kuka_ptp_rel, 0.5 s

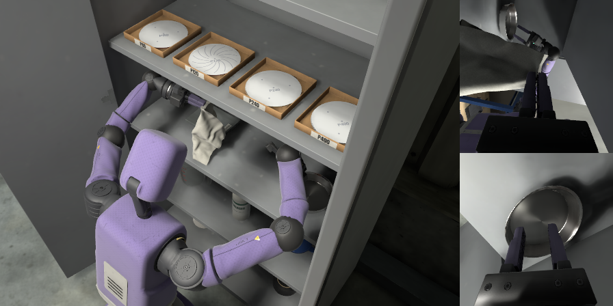R joints 129 41 -104 82 -87 81 -41, 515 -187 85, 34 -4 -94, 93 -14 35, 30. L joints 96 49 -47 63 140 -79 -148, 495 165 212, 21 -97 -15, 4 -15 99, 2. Torso joints 131. Camera -225 -531 1110, 51 42 -75, 63 -78 0

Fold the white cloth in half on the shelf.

R: PTP_REL {A1 0.68, A2 0.06, A3 -1.17, A4 0.89, A5 -2.58, A6 0.97, A7 1.66}
L: PTP_REL {A1 0.62, A2 -4.35, A3 -4.14, A4 4.00, A5 -7.61, A6 1.97, A7 2.88}
L: GRIP(0.0)
